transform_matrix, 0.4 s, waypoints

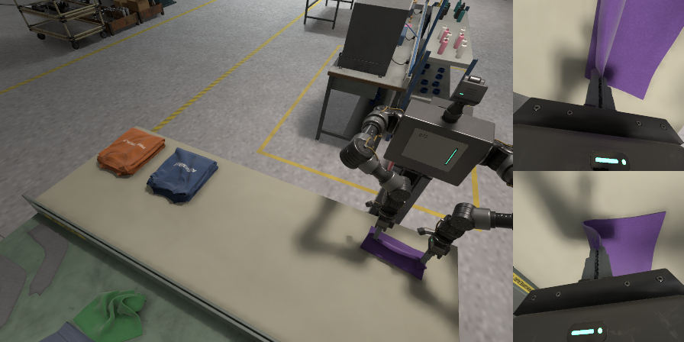R 487 -53 903, 31 6 -95, -95 2 -30, 3. L 489 158 902, 31 -6 -95, -95 0 -31, 3. Base. Camera 1361 -170 2016, -59 -38 -72, -55 83 2
right matrix: 0.001 -0.952 0.305 0.487 -0.998 0.018 0.058 -0.053 -0.061 -0.305 -0.950 0.903; gripper: 0.003
left matrix: -0.016 -0.952 0.307 0.489 -0.998 -0.001 -0.056 0.158 0.054 -0.307 -0.950 0.902; gripper: 0.003
base: 0.000 0.000 0.000

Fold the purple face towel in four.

right matrix: 0.000 -0.898 0.440 0.451 -0.999 0.022 0.044 -0.053 -0.049 -0.440 -0.897 0.875; gripper: 0.000
left matrix: -0.025 -0.897 0.441 0.452 -0.999 0.002 -0.052 0.159 0.046 -0.441 -0.896 0.875; gripper: 0.000
